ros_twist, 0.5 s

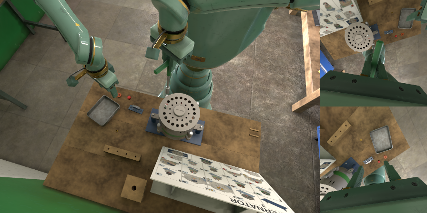R 404 -297 983, 0 0 -100, -41 -91 0, 58. L 341 -85 1126, 1 0 -100, -50 -86 0, 14. Base. Camera 675 -20 1574, -40 -11 -91, -28 96 0

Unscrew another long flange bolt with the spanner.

right_twist: {linear: {x: 0.000, y: 0.000, z: 0.000}, angular: {x: 0.00, y: 0.00, z: 0.00}}
right_gripper: {position: 0.058}
left_twist: {linear: {x: 0.036, y: 0.004, z: 0.058}, angular: {x: 0.01, y: -0.01, z: -1.95}}
left_gripper: {position: 0.000}
cmd_vel: {linear: {x: 0.000, y: 0.000}, angular: {z: 0.000}}
